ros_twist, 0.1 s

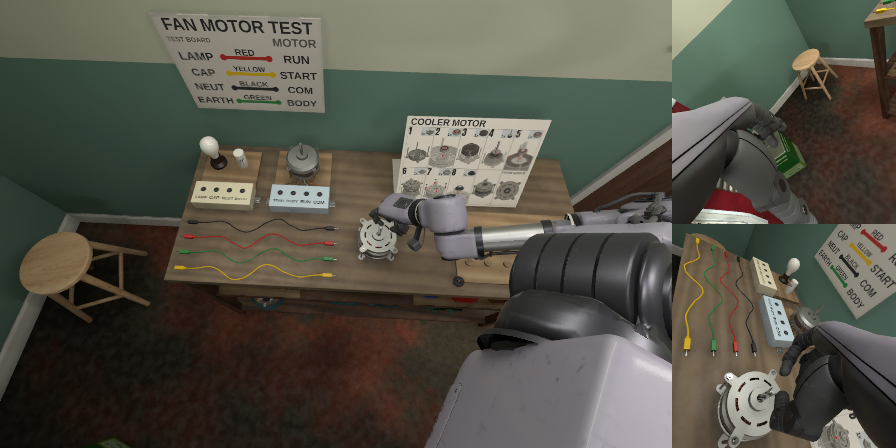R 264 -416 196, 0 0 -100, 99 -14 0, 8, tips 15 30 109, 22 63 109, 5 43 74, -11 40 66, -27 38 59. L 265 414 198, 0 0 -100, -99 -14 0, 94, tips 15 12 123, 26 -105 124, 5 -89 125, -15 -95 123, -39 -97 105. Base. Head -57 65. Camera 193 -51 953, 23 -35 -91, -84 -54 0

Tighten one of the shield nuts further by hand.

right_twist: {linear: {x: 0.000, y: 0.000, z: 0.000}, angular: {x: 0.00, y: 0.00, z: 0.00}}
right_gripper: {position: 0.008}
right_thumb: {thumb_x: 0.000, thumb_y: 0.000, thumb_z: 0.000}
right_index: {index_x: 0.000, index_y: 0.000, index_z: 0.000}
right_middle: {middle_x: 0.000, middle_y: 0.000, middle_z: 0.000}
right_ring: {ring_x: 0.000, ring_y: 0.000, ring_z: 0.000}
right_little: {little_x: 0.000, little_y: 0.000, little_z: 0.000}
left_twist: {linear: {x: 0.000, y: 0.000, z: 0.000}, angular: {x: 0.00, y: 0.00, z: 0.00}}
left_gripper: {position: 0.072}
left_thumb: {thumb_x: 0.000, thumb_y: 0.000, thumb_z: 0.000}
left_index: {index_x: 0.000, index_y: 0.000, index_z: 0.000}
left_middle: {middle_x: 0.000, middle_y: 0.008, middle_z: -0.098}
left_ring: {ring_x: -0.001, ring_y: 0.031, ring_z: -0.202}
left_little: {little_x: 0.029, little_y: 0.173, little_z: -0.232}
cmd_vel: {linear: {x: 0.000, y: 0.000}, angular: {z: 0.00}}
head: {pan: 0.00, tilt: 0.00}
